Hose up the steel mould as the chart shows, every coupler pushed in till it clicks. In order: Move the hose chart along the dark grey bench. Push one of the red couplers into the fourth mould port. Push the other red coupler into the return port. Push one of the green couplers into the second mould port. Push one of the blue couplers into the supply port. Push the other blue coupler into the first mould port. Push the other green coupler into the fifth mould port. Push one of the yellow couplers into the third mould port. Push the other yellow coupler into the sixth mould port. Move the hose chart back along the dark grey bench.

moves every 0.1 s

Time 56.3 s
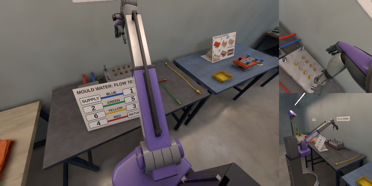C548 R467571442499600500440499580093t515490622i521603619m504605623r487605619l472601598e492534401

R501499499
hold
Ri501500500r500493502l500498501
Ri502500500m501500500r500464501l501481507
Rm502500500r501442485l504457503
Rm502500500r503439464l509440482
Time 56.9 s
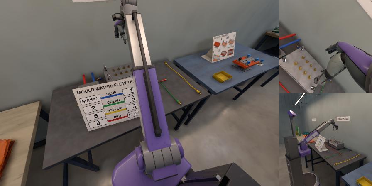C548 R467570442499600500440499580093t515490622i523603619m505605623r487571621l473582605e492534401

Ri501500500r504461462l509451468
Rr503483472l507474470
Rl503492483
hold
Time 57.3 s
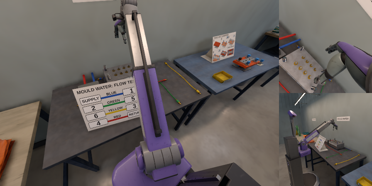C548 R467570442499600500440499580093t515490622i524603619m506605623r491531581l481533573e492534401

R498502492499501499500t500504500i500497501m500496500r500500497
R493506481496503498500t500507500i500494502m500493500l501500499
R489511467493504496500t500510500i500491503m500490500
R486515456490506494500t500511500i500492502m500489500
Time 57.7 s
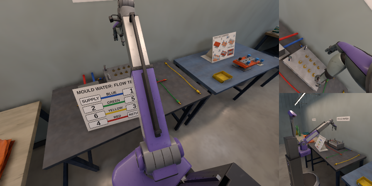C548 R465573434502600495443505582086t515497622i524598621m506598623r491531579l482532571e488535396

R484519449488507493500t500511500i500491502m500489500
R482520446487508493500t500511500i500491501m500489500
R481520443488508494500t500510500i500490501m500489500
R481521442490508496500t500507500i500489500m500489500
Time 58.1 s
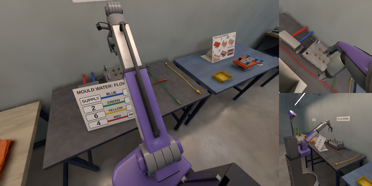C548 R459581414509598480452522585064t515508622i524588623m506586623r491532579l482532571e477540381

R481522442490507497500t500506500i500489500m500495500
R482522442490507497500t500505500i500496500m500495500
R486524449489507497500t500506500i500496500m500496500
R490528456487505496500t500499500i500497500r500500499
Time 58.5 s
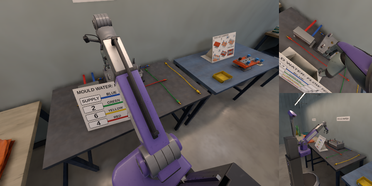C548 R451591388511593464464537586045t515517622i524577623m506577623r491532579l482532571e469548365

R495527469488503496500t501509498i499490499m500491498r500499496l501500497
R499524480491501496500t500498500i500499500m500499500r500500499l501500500
R501516490t500501500m500501500l500500501
R501507496t499499501
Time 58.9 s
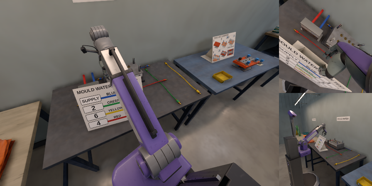C548 R450601378515587453469549581037t516520622i523572623m506572622r491531577l482532569e466556362

hold
Rt500501500
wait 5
R502499500
hold
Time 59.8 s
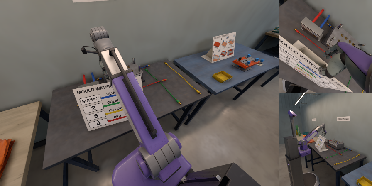C548 R450601377515587453469549581040t515520622i524575623m506575623r491532578l481532570e466557362

hold
R501501498
R503510493
R505520487500501500500
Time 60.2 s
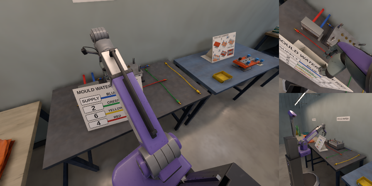C548 R450603376515587453469549581040t515520622i524575623m506575623r491532578l481532570e467558360

R506527483
R506529482
R505527485
R505522488
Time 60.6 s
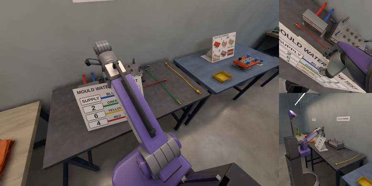C548 R453615369515587453469549581040t515520622i524575623m506575623r491532578l481532570e470569353

R504512493
hold
Rr499501504
hold
Rt501507500i497495500m498493500r499501507
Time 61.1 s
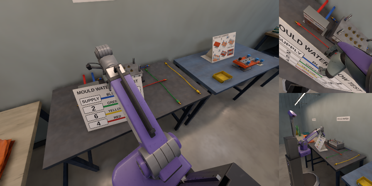C548 R453617368515587453469549581040t515520622i524575623m506575623r491530572l481532570e470571352

Rt502517500i499495500m497494501
Rt502519498i499491499m498494501r500501507
Rt502520497i500490499m499494501
Rt503522494i499491498m500493500
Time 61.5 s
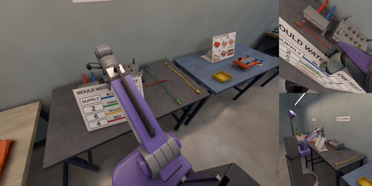C548 R453617368515587453469549581019t517533623i522566622m503567624r492531573l481532571e470571352

Rt503525491i499491498m500492499
Rt502525491i499491498m501491498
Rt501525491m501491498
Rt501525491i500492498m501492498
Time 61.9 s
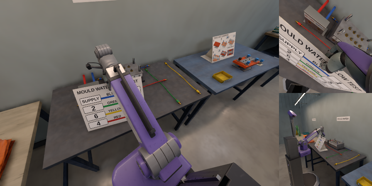C548 R453617368516587453469550581007t517535623i521556620m504558622r492531574l481532571e470571352

Rt500526489i500492497
hold
hold
R501502499i499496499
R501497499i499493498e502497497
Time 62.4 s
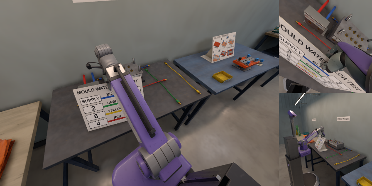C548 R453617368516586452469550581000t516536624i521550619m505552621r491532574l481532571e470571352

R501489500i499492497e502489497
R501479500i499489495e501480498
R501472500t500523489i499491496m500499499r500499501e500474499
R500470500t500522490m500497498e500471500
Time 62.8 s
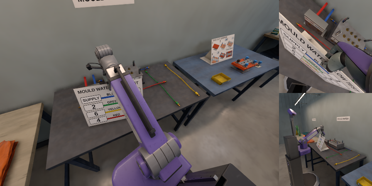C548 R453617367515587453469550581000t515541622i520553620m504554622r491532579l481532571e471571351

R501471500e500473501
R501473500e500474501
R501474500i501492497m500495498e500475501
R501477500i500490496m500492497e499477501
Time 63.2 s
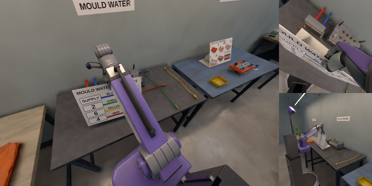C548 R453616367515587453469549581000t515541622i521554621m504555622r491531579l481532571e471570351

R501478500t500523489i500488495m500491496e500478501
R501481501m501490496e500481501
R501487501t500524489m501489495
R501495500m502489494
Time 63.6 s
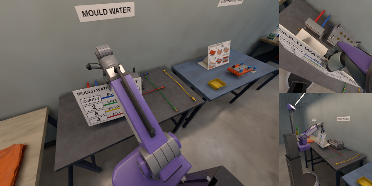C548 R453618368515587453469549581000t514541623i523553620m504554622r491531579l481532571e471571351

hold
hold
hold
R492498492499497500500
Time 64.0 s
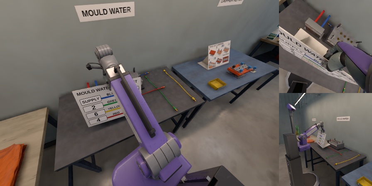C548 R453617367515587453469549581000t515541623i523553620m507554622r491531579l481532571e471571351

R482499483499493500500
R474501474500489500500
R471502469500487500500
R468502468500487501500i497493497m498498499
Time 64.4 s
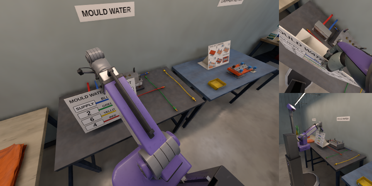C548 R444618358522587455458550576000t515541623i523553620m507553621r491531579l481532571e462572344

R466501469500487501500i497490495m498496498
R465500469499486501500i497488495m498493497
R465499469499486500500i498488495m499489495
R465498468499486500500m499489494
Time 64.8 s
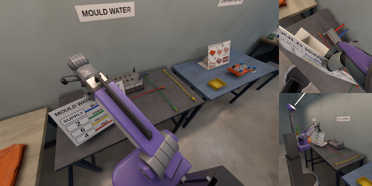C548 R429619345530587461444550567000t513542623i519554620m505555622r491531579l481532571e450572334

R464497467499486501500m500488494
R465498466499487501500
R465499465500487501500
R465500467500488501500i502491497m499497499
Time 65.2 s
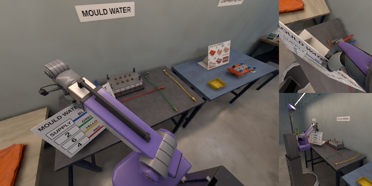C548 R415619331537587467432550554000t513542623i518554620m506554622r491531579l481532571e437572324

R464501469499489501500i502488495m499495498
R463502470499490501500m499492496
R462502471499491501500i500488495m500489494
R459503476499489501500i499488495m500488494
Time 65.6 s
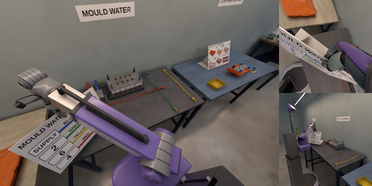C548 R399620318542587473425550543000t513542623i522554620m504555622r491531579l481532571e423572314

R458504483499487500500m500488494
R460504494500485500500
R464504504500484501500
R468504512500483501500
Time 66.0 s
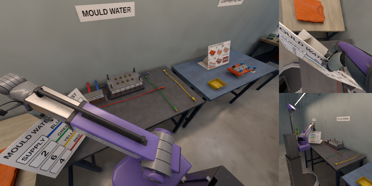C548 R382622314547586482418550526000t512541623i521554620m501554621r491531579l481532571e406573312

R472503516500483501500
R472503517500483501500
R471502516500483501500
R472502516500483501500
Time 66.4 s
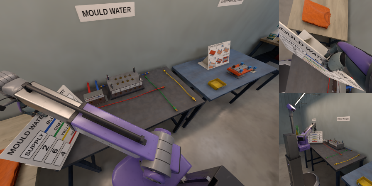C548 R369624321550587495413550504000t512541623i521554620m501554621r491531579l481532571e392574318

R474502516500483501500
R474504515500484500500
R477508512500486500500
R486515507500491501500
